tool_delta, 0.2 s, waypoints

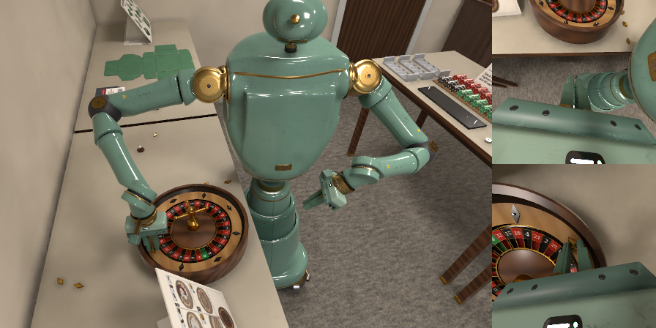R -263 847 527, 2 99 -10, -98 0 -18, 13. L 215 767 634, -66 75 1, 3 0 100, 4. Base. Camera 1754, 2 68 73, 100 -3 0

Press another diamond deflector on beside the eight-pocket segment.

R500500501500500500487 L500500500500500500503
